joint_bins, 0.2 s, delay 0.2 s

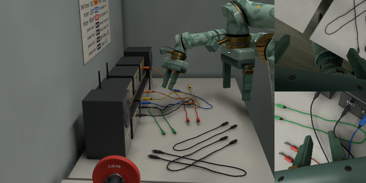R joints 75 90 -59 117 112 -74 21, 491 -402 141, 44 22 -87, 45 -89 0, 30. L joints 147 43 -111 102 161 -116 93, 471 213 302, 0 0 -100, 0 -100 0, 110. Torso joints 231. Base. Camera 934 1148 622, -19 -94 -30, -98 21 -4

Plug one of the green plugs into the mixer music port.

144 104 110 112 145 115 88 71 127 128 128 128 127 129 128 255 129 128 128 128
